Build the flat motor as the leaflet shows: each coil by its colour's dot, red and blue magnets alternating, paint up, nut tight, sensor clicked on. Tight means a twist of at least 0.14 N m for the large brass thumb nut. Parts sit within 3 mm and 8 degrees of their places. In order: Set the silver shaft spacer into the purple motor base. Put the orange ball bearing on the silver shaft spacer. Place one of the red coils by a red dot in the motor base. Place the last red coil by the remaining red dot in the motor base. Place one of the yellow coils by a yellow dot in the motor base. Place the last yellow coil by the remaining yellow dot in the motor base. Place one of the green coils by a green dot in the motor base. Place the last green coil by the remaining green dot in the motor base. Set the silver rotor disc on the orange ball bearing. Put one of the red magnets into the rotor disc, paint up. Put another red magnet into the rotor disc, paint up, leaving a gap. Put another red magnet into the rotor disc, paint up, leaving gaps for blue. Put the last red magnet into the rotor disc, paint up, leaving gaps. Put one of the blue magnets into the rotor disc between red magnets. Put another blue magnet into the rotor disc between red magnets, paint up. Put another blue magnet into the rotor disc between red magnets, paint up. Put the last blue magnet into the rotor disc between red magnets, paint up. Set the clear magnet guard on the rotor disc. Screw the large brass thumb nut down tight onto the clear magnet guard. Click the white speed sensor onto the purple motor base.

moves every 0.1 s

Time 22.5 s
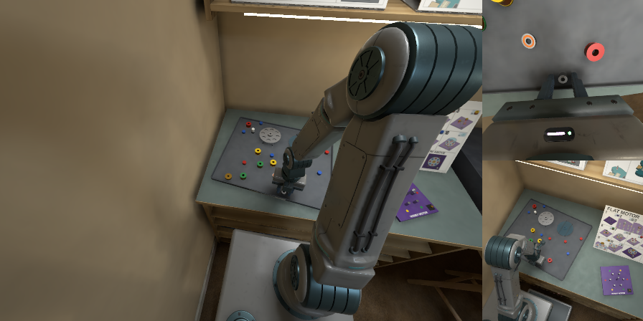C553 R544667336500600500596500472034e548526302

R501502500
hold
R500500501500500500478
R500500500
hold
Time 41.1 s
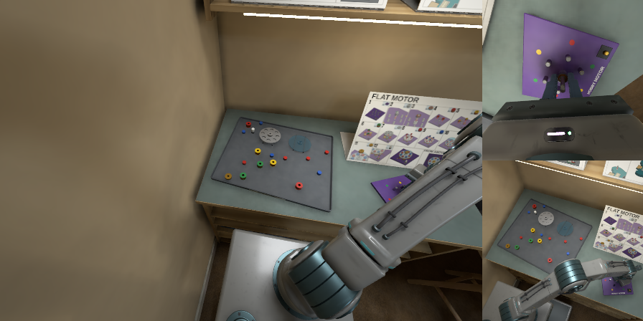C553 R663663333500600500556500417020e603548300

hold
hold
hold
hold
R500489500
R500478500
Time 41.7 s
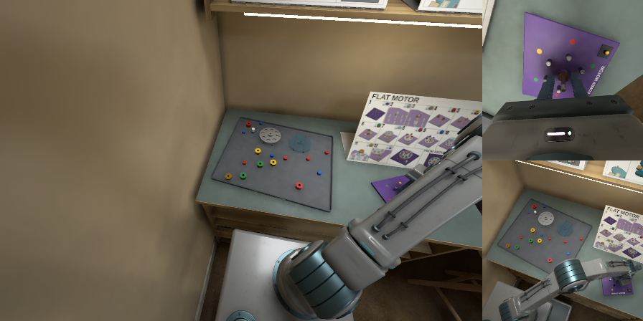C553 R662662332500600500556500417033e602548299

R500467500
R499464500500500500510
R497468500500498500500
R491477501500495500500
R473486503500491500500
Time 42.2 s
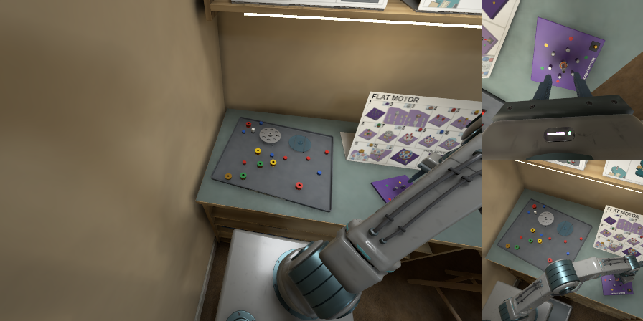C553 R661646333500600500558500419043e596540295

R454493505500488500500
R441496506500486500500
R437498506500486500500
R435499506500484500500
R433500506500482501500
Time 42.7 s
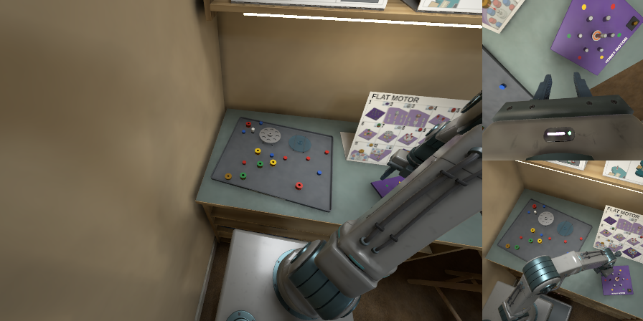C553 R632644335501600500576500435043e580529291

R433500507500480501500
R434500507499480501500
R434499508499481500500
R434499508500482500500
R435500507500484501500
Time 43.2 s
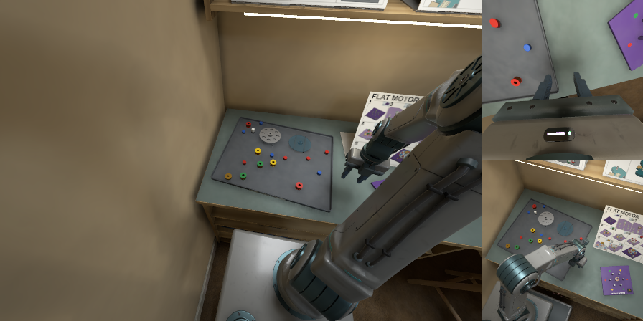C553 R601644339501600500592499462043e564522286

R437502506500487501500
R438507507500491501500
R440513507500494500500
R448520506500496500500
R459524504
